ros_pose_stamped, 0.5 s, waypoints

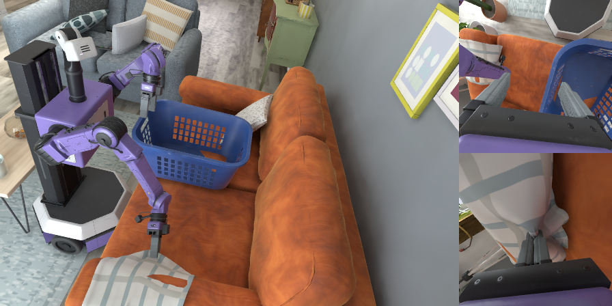R 548 -451 116, 17 -81 -56, 17 58 -79, 5. L 378 -33 466, 0 -31 -95, 0 95 -31, 94. Camera 714 -1030 1202, 2 76 -65, 98 13 18
right_pose: {position: {x: 0.5481, y: -0.4508, z: 0.1162}, orientation: {x: 0.038, y: 0.883, z: -0.454, w: 0.115}}
right_gripper: {position: 0.0055}
left_pose: {position: {x: 0.3779, y: -0.0333, z: 0.4659}, orientation: {x: -0.001, y: -0.988, z: 0.157, w: 0.000}}
left_gripper: {position: 0.0940}

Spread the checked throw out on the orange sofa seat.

right_pose: {position: {x: 0.5477, y: -0.4035, z: 0.0790}, orientation: {x: 0.039, y: 0.943, z: -0.308, w: 0.122}}
right_gripper: {position: 0.0038}
left_pose: {position: {x: 0.3785, y: -0.0339, z: 0.4655}, orientation: {x: -0.001, y: -0.988, z: 0.157, w: 0.000}}
